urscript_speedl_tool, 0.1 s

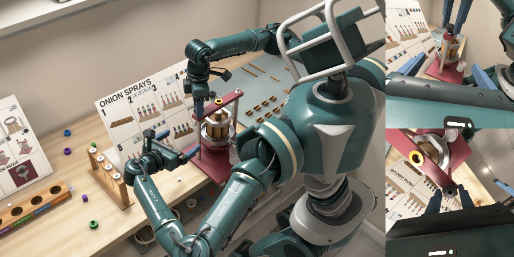R -5 806 989, -2 100 2, 16 2 -99, 39. L -60 854 893, 57 21 79, 81 0 -58, 109. Base. Camera 1057, -2 67 74, 100 3 0

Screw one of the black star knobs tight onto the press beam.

speedl(in_tool([0.000, 0.000, 0.000, 0.00, 0.00, 0.00]), a=5) # right
rq_move(174) # right
speedl(in_tool([0.000, 0.000, 0.000, 0.00, 0.00, 0.00]), a=5) # left
rq_move(3) # left
set_base([0.000, 0.000, 0.00])
